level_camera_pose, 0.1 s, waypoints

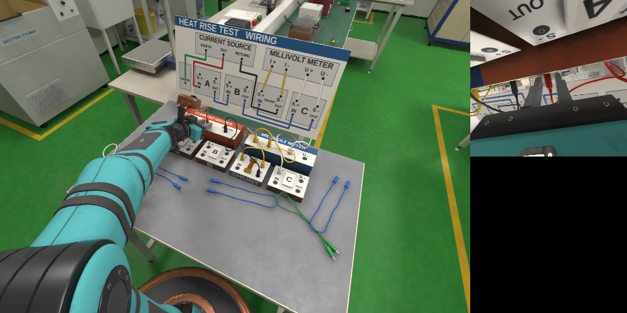R -104 592 673, 53 41 75, -82 0 58, 26. Camera 1484, 1 76 65, 100 -2 0
R474648418553541575418500558026

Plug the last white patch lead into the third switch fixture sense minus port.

R469643413552541575418500557026
